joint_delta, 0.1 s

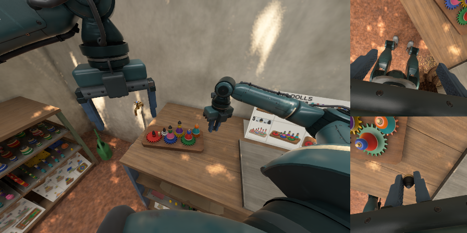R joints 58 71 -54 112 83 -98 45, 403 -351 166, 0 1 -100, -13 -99 -1, 20. L joints 110 12 -75 97 -68 106 -89, 352 -14 377, 0 0 -100, 0 -100 0, 110. Torso joints 472. Base. Camera 109 -34 552, 72 -30 -62, -39 -92 0

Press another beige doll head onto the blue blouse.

R531406488445468467498481 L499500500500500499500500 B500500500
